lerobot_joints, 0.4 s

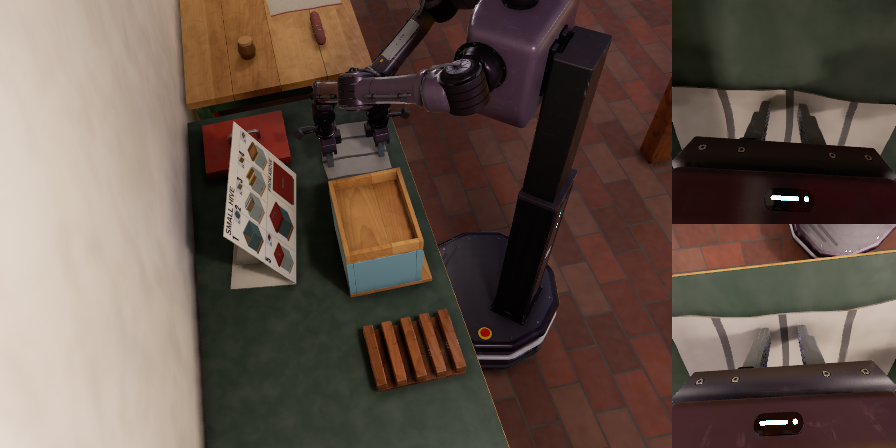R joints 68 -2 -119 61 -56 -7 113, 438 19 22, 0 -1 -100, -69 73 0, 35. L joints 71 6 -126 42 -50 12 -1, 561 137 21, 0 0 -100, 68 -73 0, 35. Torso joints 869. Base. Camera -331 1215 1519, 39 -46 -80, -83 -54 -9
{"right_j1.pos": 68.4, "right_j2.pos": -1.6, "right_j3.pos": -118.7, "right_j4.pos": 61.2, "right_j5.pos": -55.8, "right_j6.pos": -6.7, "right_j7.pos": 113.0, "right_grip.pos": 32, "left_j1.pos": 71.1, "left_j2.pos": 6.2, "left_j3.pos": -125.7, "left_j4.pos": 41.8, "left_j5.pos": -50.1, "left_j6.pos": 12.1, "left_j7.pos": -0.8, "left_grip.pos": 32, "t1.pos": 868.5, "forward.pos": 0.0, "left.pos": 0.0, "turn_left.pos": 0.0}

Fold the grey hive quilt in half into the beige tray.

{"right_j1.pos": 66.9, "right_j2.pos": -2.7, "right_j3.pos": -119.3, "right_j4.pos": 58.2, "right_j5.pos": -54.7, "right_j6.pos": -6.3, "right_j7.pos": 111.7, "right_grip.pos": 32, "left_j1.pos": 69.0, "left_j2.pos": 4.2, "left_j3.pos": -126.6, "left_j4.pos": 37.3, "left_j5.pos": -49.2, "left_j6.pos": 13.6, "left_j7.pos": -1.7, "left_grip.pos": 32, "t1.pos": 868.2, "forward.pos": 0.0, "left.pos": 0.0, "turn_left.pos": 0.0}
